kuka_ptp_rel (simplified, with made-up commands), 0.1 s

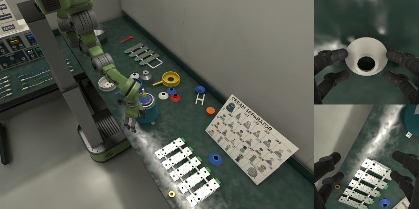R joints 90 -9 81 38 126 140 5, 81 -642 1052, 0 0 -100, 86 51 0, 79, tips 19 -47 147, 18 48 147, -18 48 147, -18 -48 147. L joints 67 -18 24 82 146 106 -31, 197 474 800, 0 0 -100, 34 94 0, 55, tips 19 36 137, 18 -35 137, -18 -36 137, -18 35 137. Torso joints 837. Base. Camera -152 -1212 1919, 35 54 -77, 83 -56 -2

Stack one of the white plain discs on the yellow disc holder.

R: GRIP(78.6)
L: PTP_REL {A1 -0.04, A2 0.14, A3 -0.24, A4 -0.22, A5 0.22, A6 -0.45, A7 0.26}
L: GRIP(56.6)
